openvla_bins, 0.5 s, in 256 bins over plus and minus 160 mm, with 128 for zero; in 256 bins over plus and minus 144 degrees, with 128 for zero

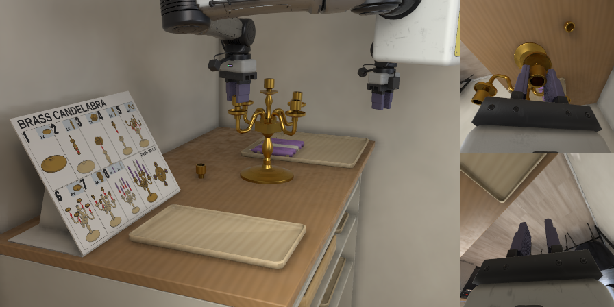R 481 -154 1618, -1 96 26, 79 -15 59, 28. L 21 -155 1392, 0 96 27, -66 -20 73, 29. Base. Camera 1321, 1 -97 -26

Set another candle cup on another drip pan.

128 128 128 128 128 128 76 128 132 129 128 128 128 0 128 128 128
